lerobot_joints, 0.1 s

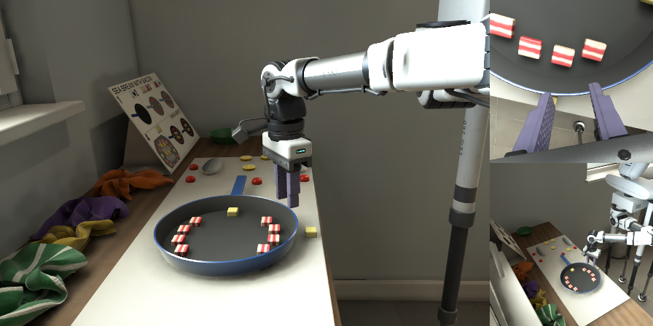R joints -87 102 89 137 82 82 -78, 553 99 84, 0 0 -100, 47 -88 0, 37. Torso joints 580. Base. Camera 538 806 391, 12 -94 -31, -99 -11 -6
{"j1.pos": -86.6, "j2.pos": 101.7, "j3.pos": 89.4, "j4.pos": 137.1, "j5.pos": 81.7, "j6.pos": 81.8, "j7.pos": -78.1, "grip.pos": 34, "t1.pos": 579.9, "forward.pos": 0.0, "left.pos": 0.0, "turn_left.pos": 0.0}

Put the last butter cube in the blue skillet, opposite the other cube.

{"j1.pos": -93.2, "j2.pos": 100.0, "j3.pos": 88.9, "j4.pos": 141.4, "j5.pos": 82.9, "j6.pos": 82.8, "j7.pos": -58.5, "grip.pos": 34, "t1.pos": 579.2, "forward.pos": -0.1, "left.pos": -0.1, "turn_left.pos": 0.0}
